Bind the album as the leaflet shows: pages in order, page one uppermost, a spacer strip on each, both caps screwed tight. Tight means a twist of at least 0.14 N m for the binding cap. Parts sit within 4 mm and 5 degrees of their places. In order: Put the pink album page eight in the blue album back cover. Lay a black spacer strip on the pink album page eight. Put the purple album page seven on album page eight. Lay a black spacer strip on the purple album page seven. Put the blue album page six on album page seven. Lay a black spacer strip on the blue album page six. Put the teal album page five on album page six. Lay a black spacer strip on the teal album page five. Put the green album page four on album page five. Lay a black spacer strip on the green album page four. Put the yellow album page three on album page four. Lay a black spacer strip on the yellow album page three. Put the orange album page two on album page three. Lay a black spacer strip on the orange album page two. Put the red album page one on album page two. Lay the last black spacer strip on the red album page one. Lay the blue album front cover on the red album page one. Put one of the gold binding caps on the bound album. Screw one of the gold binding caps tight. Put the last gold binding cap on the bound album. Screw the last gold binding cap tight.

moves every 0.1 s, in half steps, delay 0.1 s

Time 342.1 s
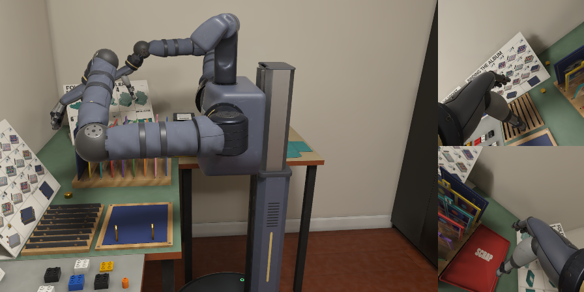C520 R394590632500600500401500488096t515488623i521606624m504606625r487607622l472604602e493539664 L390586523500600500599500512096t515512623i521394624m504394625r487393622l472396602e427577456

hold
R500496500 L500496500
R500488500e500490500 L500488500e500488500
R500478500e500476500 L500478500e500478500
R501468498e500466500 L501468498e500468500
R501460498e500462500 L503460500e500462500
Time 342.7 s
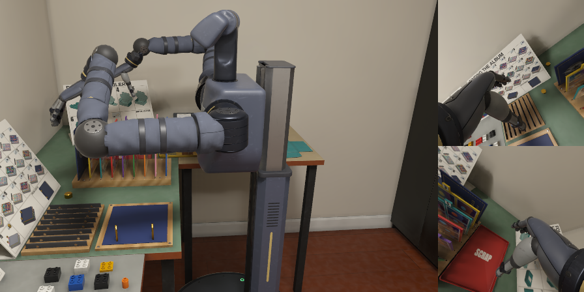C520 R394586632500600500401500488096t515488623i521606624m504606625r487607622l472604602e493537664 L390582523500600500599500512096t515512623i521394624m504394625r487393622l472396602e427574456

R500450500e500460500 L500450500e499454502
R500452500e500458500 L500452500e499454502
R500456500e500458500 L500456500e500456500
R500458500e500458500 L500460500e500460500
R500458500e500458500 L500458500e500460500
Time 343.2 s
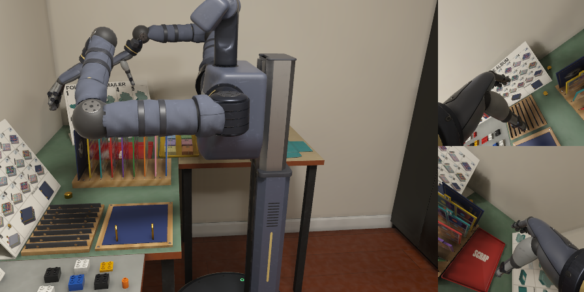C520 R394573632500600500401500488096t515488623i521606624m504606625r487607622l472604602e493526664 L390570523500600500599500512096t515512623i521394624m504394625r487393622l472396602e427562456

R500458500e500458500 L501458498e500458500
R500458500e500458500 L501458498e500458500
R501458498e500458500 L500458500e500458500
R501458498e500458500 L500458500e500458500
R500458500e500458500 L500458500e500458500
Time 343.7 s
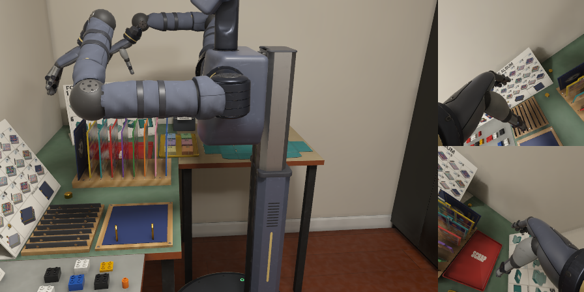C520 R395562632500600500401500488096t515488623i521606624m504606625r487607622l472604602e493514664 L390558523500600500599500512096t515512623i521394624m504394625r487393622l472396602e427551457

R500458500e500458500 L500458500e500458500
R500458500e500458500 L500458500e500458500
R500458500e500458500 L500458500e500458500
R500458500e500458500 L501458498e500458500
R500460500e500460500 L501460498e500460500
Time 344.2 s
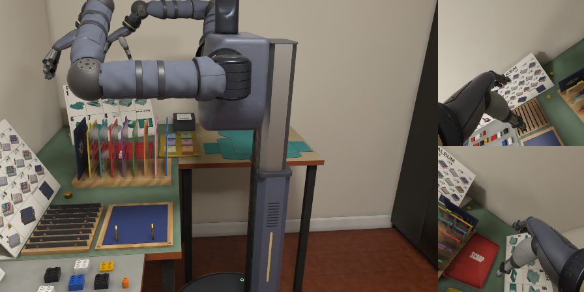C520 R394550632500600500401500488096t515488623i521606624m504606625r487607622l472604602e493502664 L390546523500600500599500512096t515512623i521394624m504394625r487393622l472396602e427539457

R501462498e500462500 L500462500e500462500
R501462498e500462500 L500464500e500462500
R500464500e500462500 L500466500e500464500
R500472500e500464500 L500472500e501468498
R500484500e499474502 L500482500e501478498
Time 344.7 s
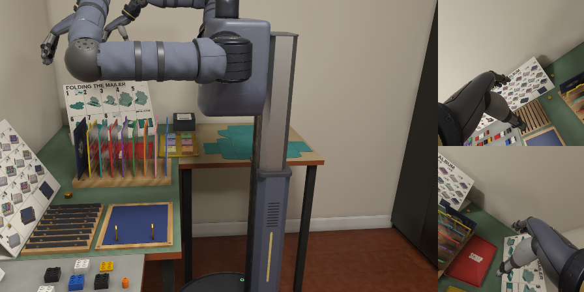C520 R394540632500600500401500488096t515488623i521606624m504606625r487607622l472604602e494491664 L390536523500600500599500512096t515512623i521394624m504394625r487393622l472396602e427528456

hold
hold
R500498500
hold
hold
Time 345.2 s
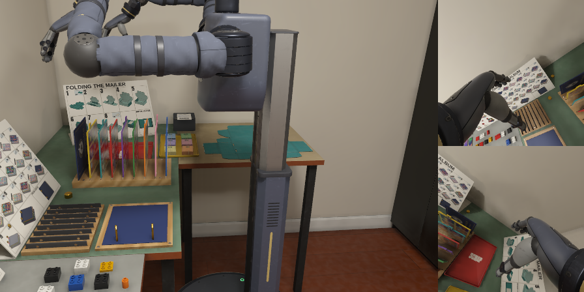C520 R394539632500600500401500488096t515488623i521606624m504606625r487607622l472604602e493488664 L390535523500600500599500512096t515512623i521394624m504394625r487393622l472396602e427526456

hold
B500500495
B499500488
B499500479
R503500502 L503498502 B499500472
B498500464
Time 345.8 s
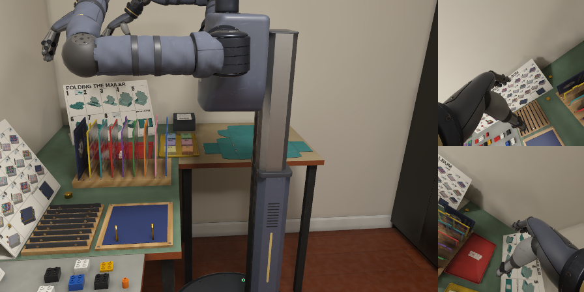C520 R398538636500600500400500491096t515488623i521606624m504606625r487607622l472604602e498488665 L390535527500600500600500509096t515512623i521394624m504394625r487393622l472396602e424526459

B498500457
R503498502 L502498501 B498500451
L500500503 B497500445
B497500439
B497500434
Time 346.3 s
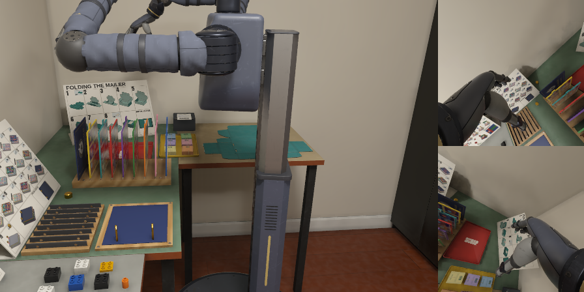C520 R418538655500600500400500508096t515488623i521606624m504606625r487607622l472604602e522488666 L391535549500600500600500492096t515512623i521394624m504394625r487393622l472396602e414525476

B497500429
B496500425
B496500423
L503498500 B496500421
R503498500 B496500418
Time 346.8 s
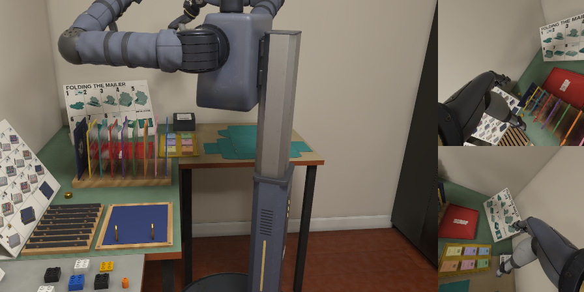C520 R456539678500600500406500535096t515488623i521606624m504606625r487607622l472604602e559488660 L402535583500600500594500465096t515512623i521394624m504394625r487393622l472396602e403525507

B496500417
R501500498 B496500418
B496500419
B496500420
B496500422
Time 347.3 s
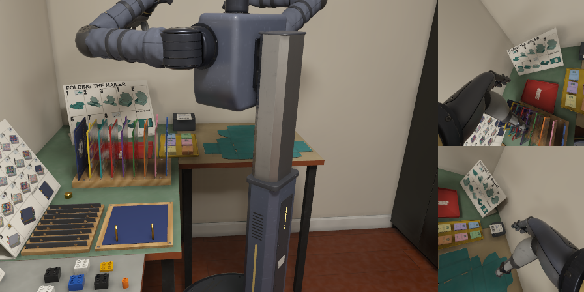C520 R505539690500600500422500562096t515488623i521606624m504606625r487607622l472604602e597488641 L424535616500600500578500438096t515512623i521394624m504394625r487393622l472396602e402525543

B496500426
B497500430
B497500434
B497500439
B497500445
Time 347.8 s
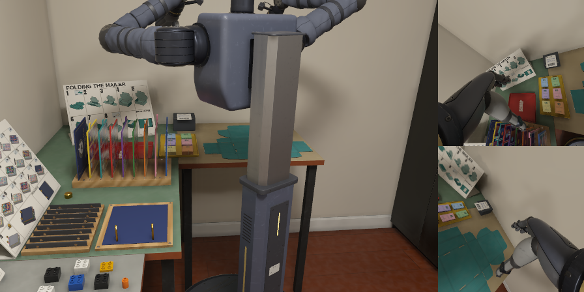C520 R550539687500600500442500581096t515488623i521606624m504606625r487607622l472604602e625488615 L452535639500600500558500419096t515512623i521394624m504394625r487393622l472396602e410525575

R498498499 L497500498 B497500452
B498500459
R496500499 B498500466
B498500473
B499500481
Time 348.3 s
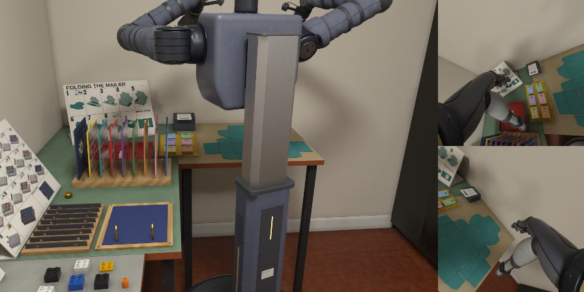C520 R577538678500600500457500590096t515488623i521606624m504606625r487607622l472604602e638488594 L472535648500600500543500410096t515512623i521394624m504394625r487393622l472396602e420525593

B500500489
R497498500 L496500499
L496500499 B499500501
B499500504
B499500506
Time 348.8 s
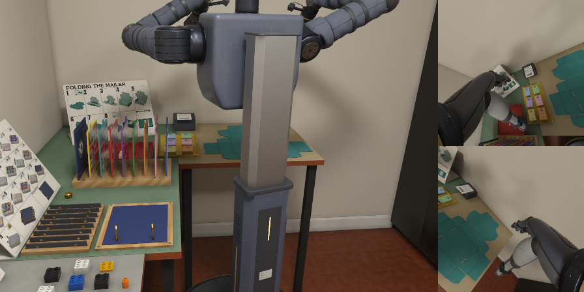C520 R582538676500600500461500592096t515488623i521606624m504606625r487607622l472604602e640488590 L476535650500600500539500408096t515512623i521394624m504394625r487393622l472396602e422526596

B499500508
R500500500 B498500509
B497500511
B497500512
B497500513
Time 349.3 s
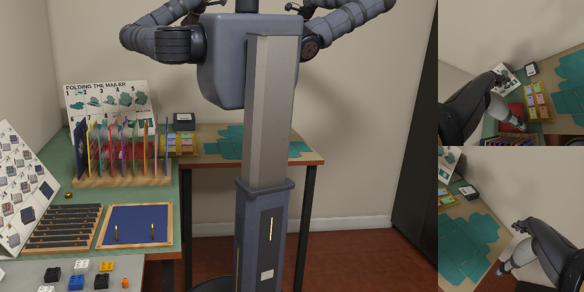C520 R578538677500600500458500591096t515488623i521606624m504606625r487607622l472604602e639488592 L473535648500600500542500409096t515512623i521394624m504394625r487393622l472396602e421526592

B497500514
B497500515
B497500516
B496500516
B496500517
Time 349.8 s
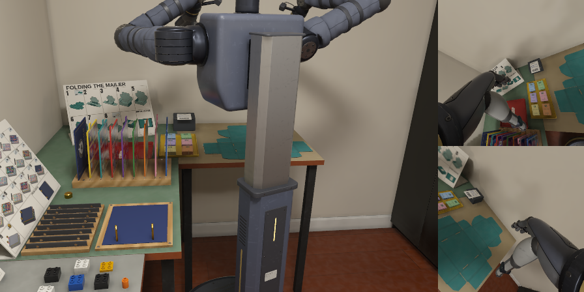C520 R571538678500600500453500588096t515488623i521606624m504606625r487607622l472604602e636488597 L467535643500600500547500412096t515512623i521394624m504394625r487393622l472396602e418526585

B496500517
B496500517
B496500517
B496500517
B496500516
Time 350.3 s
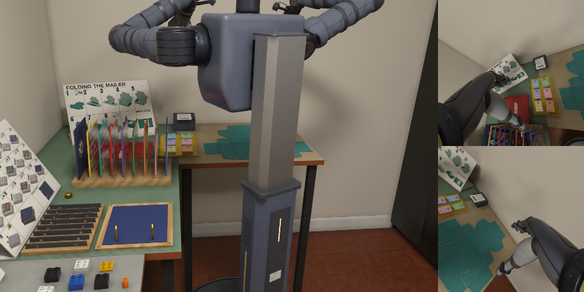C520 R562538679500600500447500585096t515488623i521606624m504606625r487607622l472604602e633488602 L461535637500600500553500415096t515512623i521394624m504394625r487393622l472396602e416526576

B497500515
B497500514
B497500513
B497500511
B498500510
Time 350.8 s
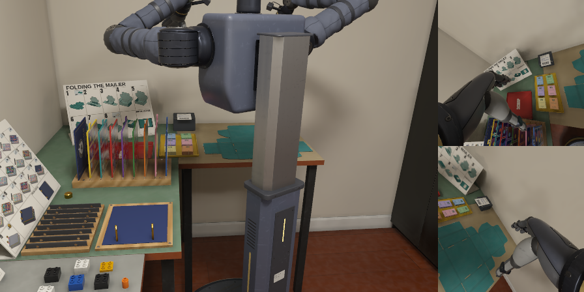C520 R555538679500600500443500582096t515488623i521606624m504606625r487607622l472604602e629488607 L456535632500600500557500418096t515512623i521394624m504394625r487393622l472396602e414526568

B498500508
B499500506
B499500505
hold
hold
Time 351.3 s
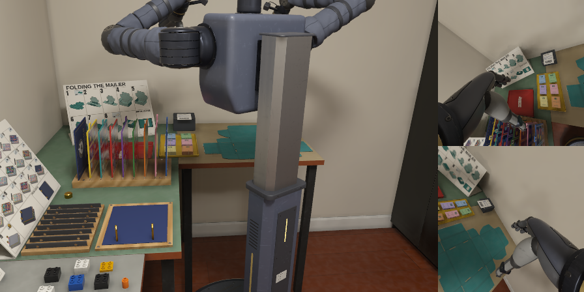C520 R551538679500600500440500580096t515488623i521606624m504606625r487607622l472604602e627488609 L454535629500600500560500420096t515512623i521394624m504394625r487393622l472396602e414526564

hold
hold
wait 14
B500500501
B498500508
B495500520
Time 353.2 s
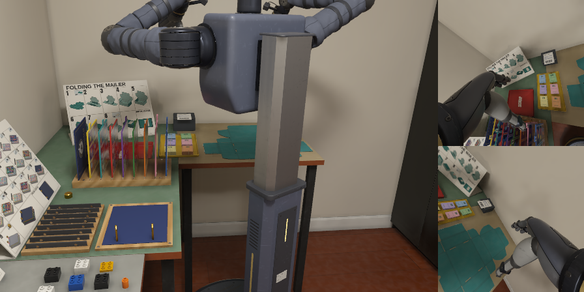C520 R551538679500600500440500580096t515488623i521606624m504606625r487607622l472604602e627488609 L454535629500600500560500420096t515512623i521394624m504394625r487393622l472396602e414526564

B492500534
R497498498 L498500496 B489500549
L497500498 B483499568
R492500497 L494500495 B478499581
B482499574
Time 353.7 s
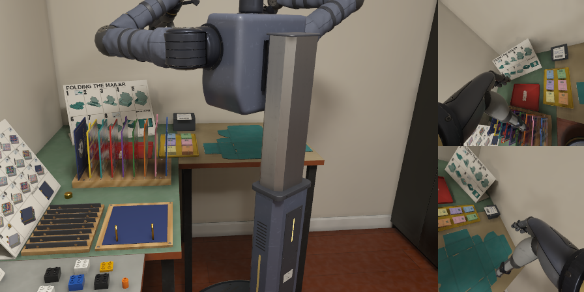C520 R533539679500600499430500571096t515488623i521606624m504606625r487607622l472604602e618488618 L443535616500600499570499429096t515512623i521394624m504394625r487393622l472396602e413526545

B484499575
B485499575
B486499573
B487499568
B488499561
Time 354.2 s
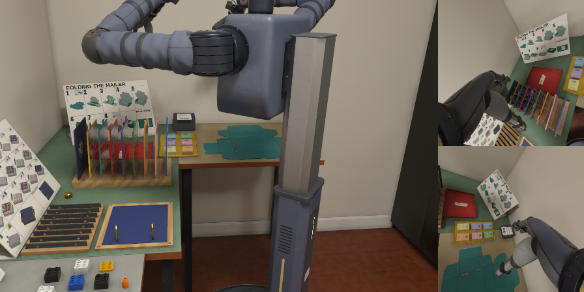C520 R497538666500600500413500549096t515488623i521606624m504606625r487607622l472604602e595488633 L429535580500600500587500451096t515512623i521394624m504394625r487393622l472396602e419526505

R502496494 B489499551
B491499540
R505500504 B493499527
L501500508 B496500513
R502502507 L501500508
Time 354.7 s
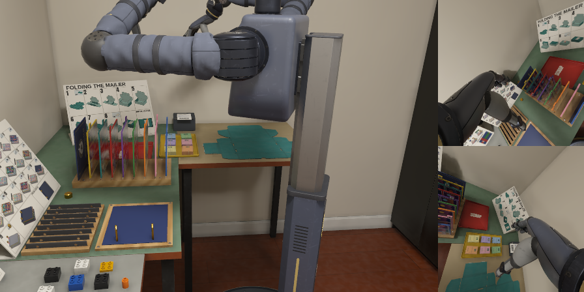C520 R476538653500600500406500533096t515488623i521606624m504606625r487607622l472604602e579488639 L424535556500600500595500467096t515512623i521394624m504394625r487393622l472396602e428526481

hold
hold
L500500497
hold
hold
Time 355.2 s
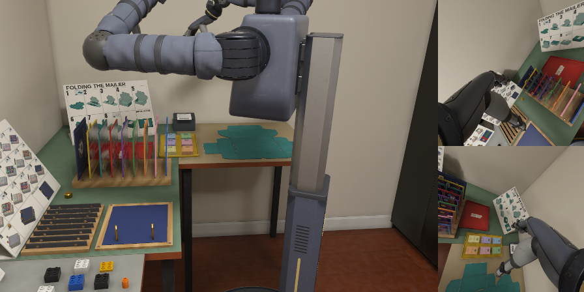C520 R476538653500600500405500532096t515488623i521606624m504606625r487607622l472604602e579488639 L424535557500600500595500468096t515512623i521394624m504394625r487393622l472396602e428526481

hold
hold
Rr500498500
Ri501500500m501500500r500475500l501490505
Ri502500500m502500500r501445484l504460505
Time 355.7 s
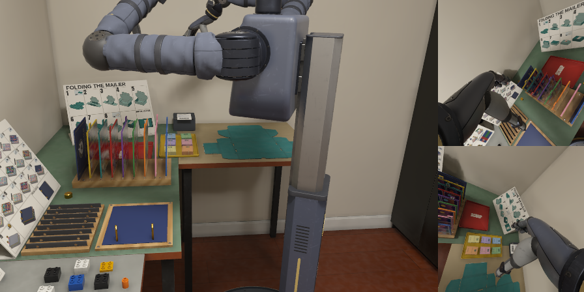C520 R476538653500600500405500532096t515488623i521606624m504606625r487606622l472604602e579488639 L424535557500600500595500468096t515512623i521394624m504394625r487393622l472396602e428526481

Ri502500500r502442458l507438483
Rr502463447l506449456
Rl503477457
Rl500498475
Rr500501497l500501494
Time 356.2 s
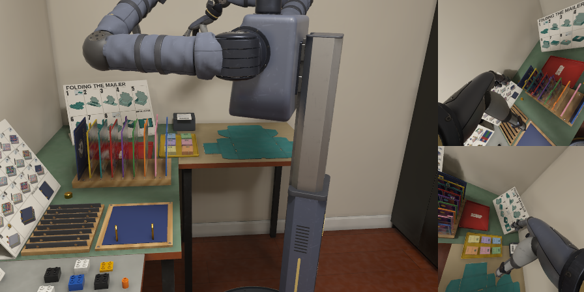C520 R476538653500600500405500532096t515488623i523606624m506606625r490540570l479537569e579488639 L424535557500600500595500468096t515512623i521394624m504394625r487393622l472396602e428526481

Rr500500498l501500498
Rl501500498 Li499500500m500508500r500502501
Li497500500m500530494r500525500l501510505
Li495500500m501553474r501555484l504540505
Li495500500m502550454r502559458l507562483
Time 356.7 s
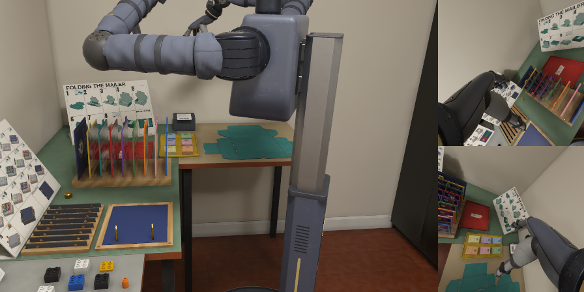C520 R476538653500600500405500532096t515488623i523606624m506606625r490540566l479538560e579488639 L424535557500600500595500468092t515512623i519394624m504416622r488410623l473402606e428526481

Lm502529458r502537446l506551456
Lm501509476r501512463l503523457
Ll500502475
Lm500500498r500499497l500499494
Lr500499499l501500498
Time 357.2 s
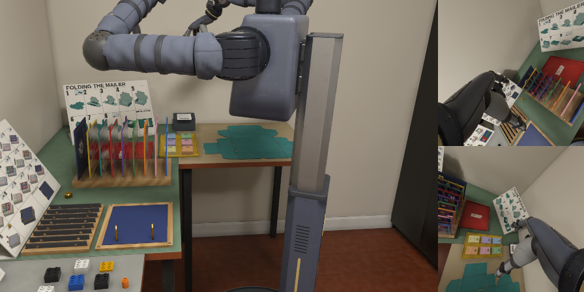C520 R476538653500600500405500532096t515488623i523606624m506606625r490540566l479538560e579488639 L424535557500600500595500468072t515512623i515395624m506457575r490460567l478462562e428526481

Ll501500498
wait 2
R499520482494490508500t500506501i500490501m500493500 L490518477504504488500t500494502i500512502e494506458
R496544459488480519500t500512501i500485501m500488500e511528506 L479540454509510474500t500488502i500517502e490518413
R487566438482470527500t500513501i501487500m500488500e528560513 L468562429516516465500t500489501i500515501e496552382
R479582424479464532500t500513500i501489500m500488500e519578522 L463576410521522458500t500489500i500511500
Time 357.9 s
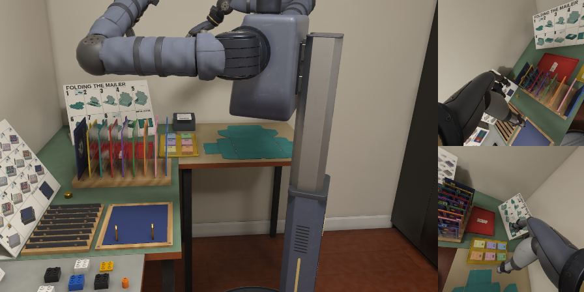C520 R475545648491599494403493523083t515497624i523593625m506597625r490540566l479538560e581492639 L422540551512599504592490462056t515504625i515409626m506456575r490459566l479461560e427527472

R461586418477462528500t500512500i500488500m500488500 L462584404523526460500t500491499i500511500
R445580424480464517500t500513500i500487500m500488500 L462582407524528465500t500490500i500511500
R432572424482470507500t500512500i500488500m500488500 L467582408525532474500t500489500i500511500
R426564422488478499500t500511500i500488500m500488500 L471582406525532484500t500489500i500512500
R432556414498484493500t500510500i500488500m501488500 L476584402525532494500t500490500i500513500
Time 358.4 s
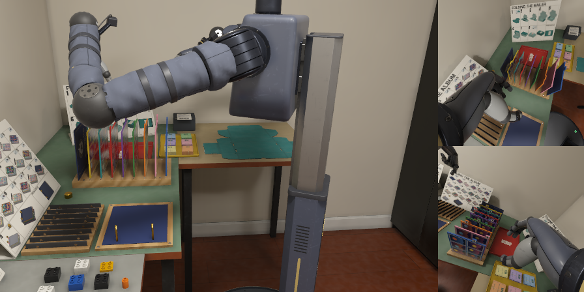C520 R461566625481593470403478494046t515516624i524574625m506578625r490540566l479538560e574516649 L414563525545588517572475436032t515488625i515426626m506456575r490459566l479461560e436549438

R437552408506492489500t500509500i500489500m501488500 L479584402523532500500t500491500i501512500
R446554402517498488500t500510500i500495500m500489500 L483582402520530507500t500490500i500507500
R455560404524500488500t500509500i500496500m500494500e391588489 L485580404518526513500t500489500i500504500
R461568408530502493500t500504500m500496500 L482582404514524518500
R468572416534504495500i500499500m500499500 L481584406510522523500t501492498i502511497m500500499r500500499l500499498
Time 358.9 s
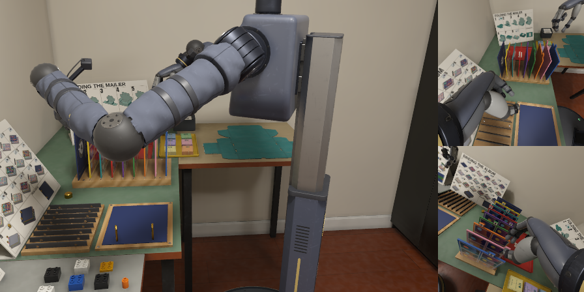C520 R446583599493598481401490486017t515530625i524562626m506563626r490540566l479538560e546548652 L408585499546586521552492415010t515472625i515439626m506456575r490459566l479461560e453558416

R476560435527504498500t500505499i499497499m500496499l500501499 L484582408505522526500t500497500i500501500m500500499l500499499
R482540457520504500500t500502500i500499500m500499500 L488582409501522528500t500495499i501504499
R493520480 L490582410498524533500t500488496i501509496m500500497r500500498l500500498
R499506494i500501500 L492584414492526537500t499499500i499496500m500500501r500500501l500500501
Rm500501500 L495580416487528538500i499493502l500500501
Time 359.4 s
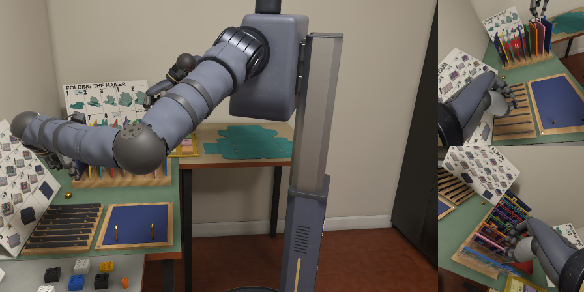C520 R441594587494600499401494488013t515532624i524560625m507560625r490540566l479539559e527562644 L403609473525596515533506406000t516461622i517449623m506456572r490459565l478461558e465560406

L499576422482528537500m500500502
L498560436484522531500e519490482
L498540456490516520500
L500518477493508510500
hold
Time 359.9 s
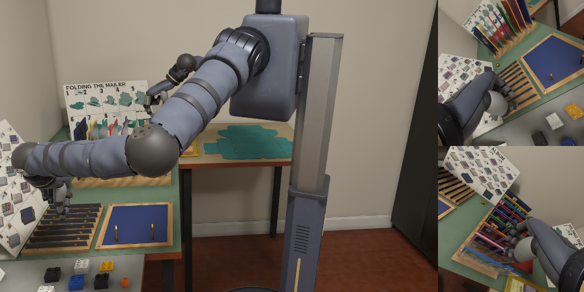C520 R441595587494600499401494488014t515532625i523561625m507561625r490540566l479539559e527562644 L402625455501600501512501401003t515466624i516440626m506456575r490460566l478461560e471559401

hold
L499500502500500500500
hold
Re498486506
Re494466515
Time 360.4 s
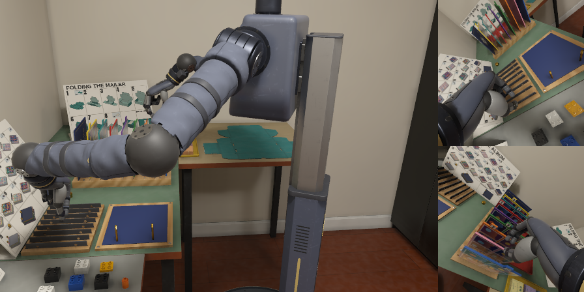C520 R441595587494600499401494488014t515532625i523561625m507561625r490540566l479539559e527562644 L402625455500600500512500401003t515466624i516440626m506456575r490459566l478461560e471559401

Re491452518
Re490450517
Re491450516
Re490452513
Re489450512
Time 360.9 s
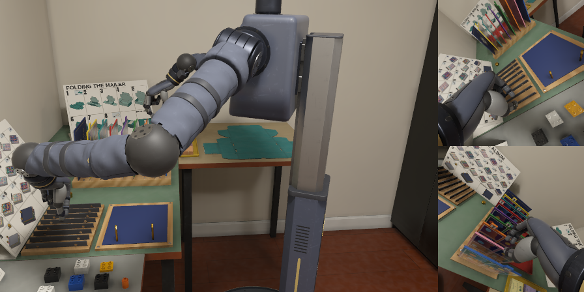C520 R441595587494600499401494488014t515532625i523561625m507561625r490540566l479539559e525550648 L402625455500600500512500401003t515466624i516440626m506456575r490459566l478461560e471559401

Re488454509
Re488454506
Re488456503
Re492464504
hold
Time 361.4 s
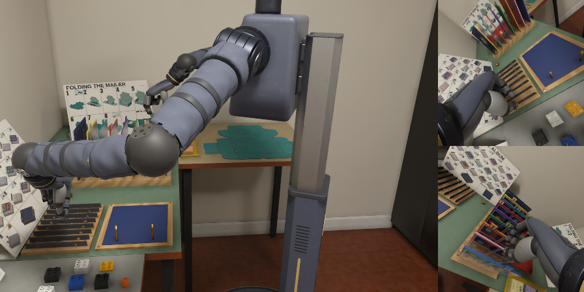C520 R441595587494600499401494488014t515532625i523561625m507561625r490540566l479539559e522538651 L402625455500600500512500401003t515466624i516440626m506456575r490459566l478461560e471559401

hold
hold
R498520503
R496542505503498500500
R496546502
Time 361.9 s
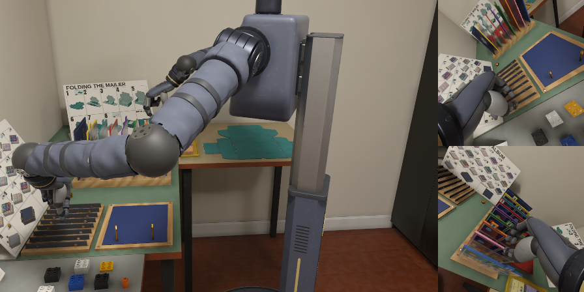C520 R441598588494600499401494488014t515532625i523561625m507561625r490540566l479539559e522536651 L402625455500600500512500401003t515466624i516440626m506456575r490459566l478461560e471559401

R497542500
R501538498
R501532498
R500518500
hold
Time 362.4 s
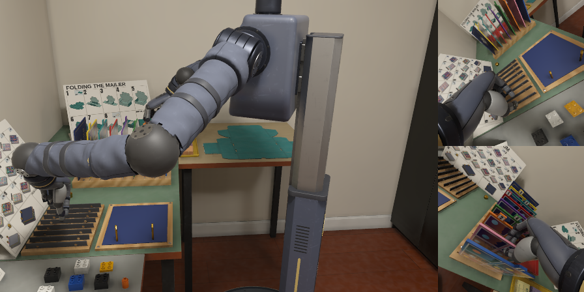C520 R440608588494600500401494487014t515532625i523561625m507561625r490540566l479539559e520542649 L402625455500600500512500401003t515466624i516440626m506456575r490459566l478461560e471559401

hold
Rt500505500i500497500m500496500
Rt500506500i500496500m500495500
Ri500496500m500495500
Rt500505500i500496500m500495500
Rt500505500i500496500m500494500
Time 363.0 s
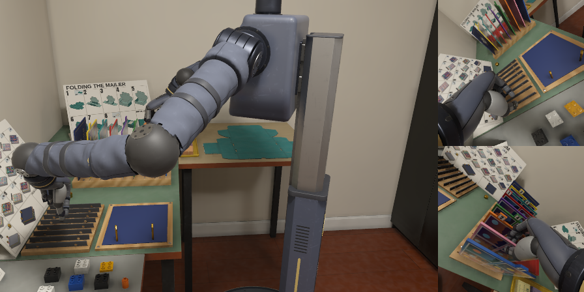C520 R440608588494600500401494487005t515537625i523557625m507557625r490540566l479539559e521542649 L402625455500600500512500401003t515466624i516440626m506456575r490459566l478461560e471559401

Rt500500499i500495500m500499499
Rt500505499i500499500m499498499
Rt501511496i499498498m499496497r500501499l500500499
Rt501517494i499496497m499493497r500500497l501500497
Rt502517494i499494497m500492496
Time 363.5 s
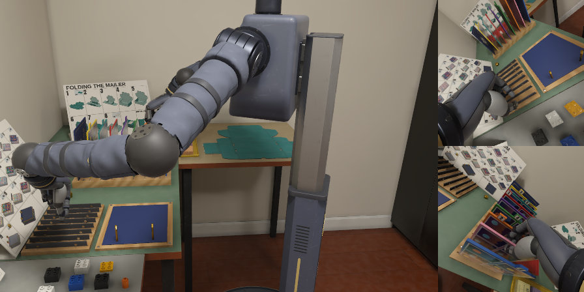C520 R440608588494600500401494487002t515538625i524555626m506555626r490540565l478539559e521542649 L402625455500600500512500401003t515466624i516440626m506456575r490459566l478461560e471559401

R500496500i499493498r500500497l501501497
R500480500r500500497
R500460500l500500498
R500442490499502494500r500501497l500500498
R502432471500504490500e468462496
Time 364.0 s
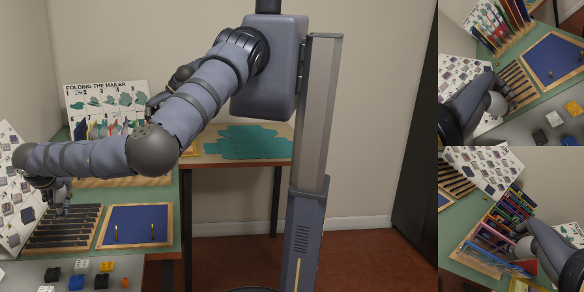C520 R440604588494600500401494487000t515540625i524555625m507555626r490540561l479540555e521540650 L402625455500600500512500401003t515466624i516440626m506456575r490459566l478461560e471559401

R503446430502504491500i498493497r500501497l500501498
R505472394501506496500
R505490374501508498500
R506498372500508500500r500501499l500501498e392524424
R507496370499510502500e395522414
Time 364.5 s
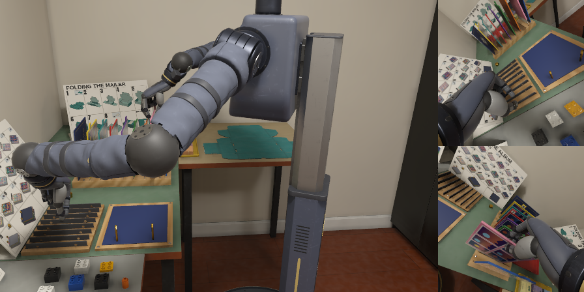C520 R441593567500600501400500492000t515540625i524555625m507555625r490541557l478541552e502539641 L402625455500600500512500401003t515466624i516440626m506456575r490459566l478461560e471559401

R508496379498514499500e401522399
R503498410496530489500r500501499e422522407
R496500445491546478500e448522423
R494504471489554474500e466522439
R493506482488556473500e477524450
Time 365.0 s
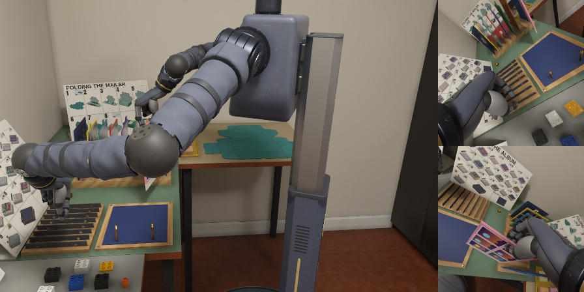C520 R442592539507600496402508516000t515540625i524555625m507555625r490542556l478542551e479545617 L402625455500600500512500401003t515466624i516440626m506456575r490459566l478461560e471559401

R494506485488556473500e479504462
R495506484486554472500e479480472
R490510483483550472500e484480481
R489516482477546470500e497508488
R490524483469542472500
